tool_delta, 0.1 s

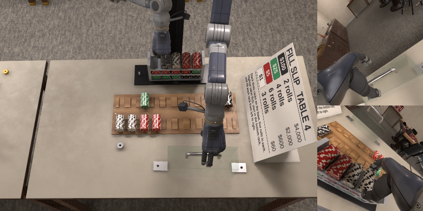R -4 1155 787, 0 100 0, 0 0 -100, 60, tips 15 10 125, 24 85 125, 7 85 125, -10 42 56, -22 41 51. L 132 1060 334, 0 100 0, 3 0 100, 82, tips 15 2 124, 23 -95 125, 7 -95 125, -10 -40 65, -21 -39 59. Base. Camera 1303, -3 90 43, 100 3 0

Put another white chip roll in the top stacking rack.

R500500501500500500485t501525497i499488499m500488498r500500500l501499501 L500500500500500500501t500499500i500500500m500500500r500500500l500500499 B500500500
